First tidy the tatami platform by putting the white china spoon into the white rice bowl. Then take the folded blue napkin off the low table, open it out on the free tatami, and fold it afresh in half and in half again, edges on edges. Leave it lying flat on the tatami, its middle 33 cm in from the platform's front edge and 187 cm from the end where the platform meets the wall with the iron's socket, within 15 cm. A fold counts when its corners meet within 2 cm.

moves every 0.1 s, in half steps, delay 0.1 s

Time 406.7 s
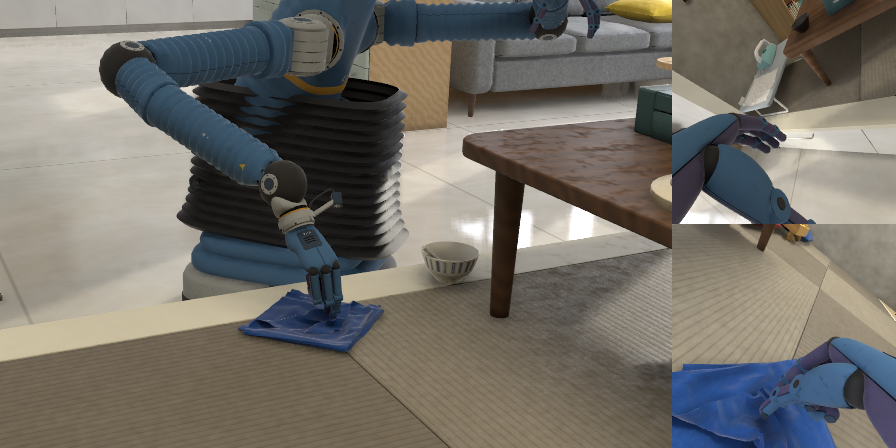C519 R501677660516598507540500408000t517531644i515555643m506534581r491532570e395590758 L636580862500600500406500533116t515527639i523389642m506389642r490388637e649586973

R500514500
R500514500
R500512500
R500506500m500500501
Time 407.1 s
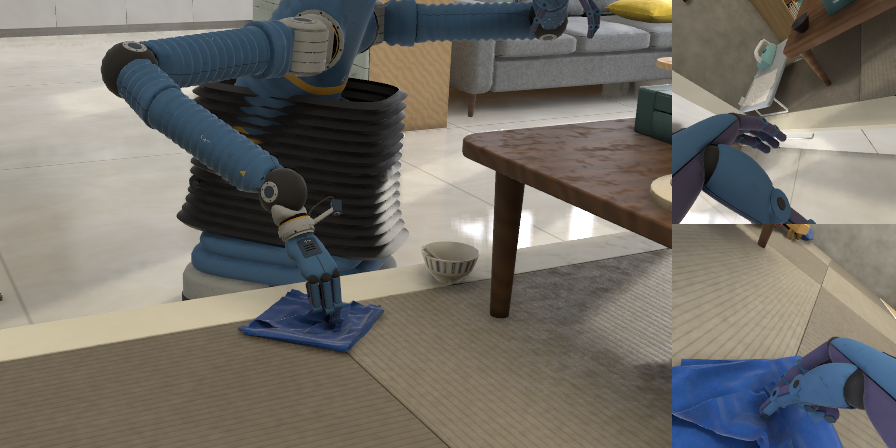C519 R501681659516598507540500408000t517531644i515555643m506534581r491532570e396590757 L636580862500600500406500533116t515527639i523389642m506389642r490388637e649586973

R499500502m499500500
Rm500500499
Rt497497500
Rt497496500
Rt497496500
Rt497496500
hold
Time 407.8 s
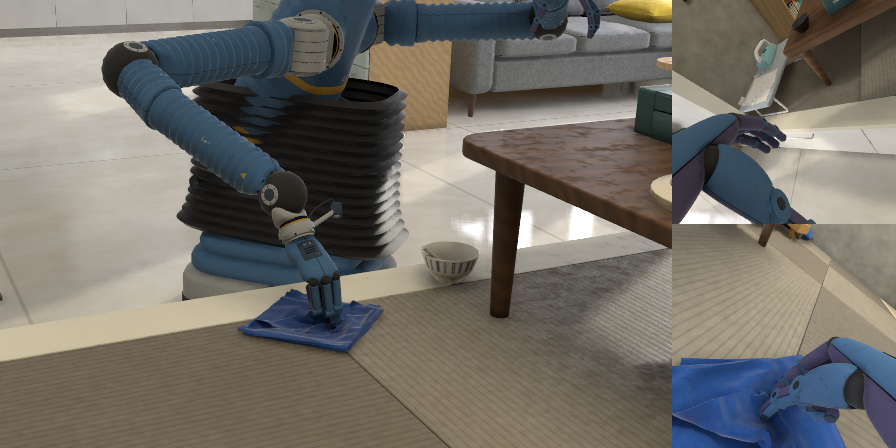C519 R501682659516598507540500408001t516528644i516555643m506534580r491532570e397590757 L636580862500600500406500533116t515527639i523389642m506389642r490388637e649586973

Ri504508499
hold
Ri504510501
Ri503513502
Ri502513501
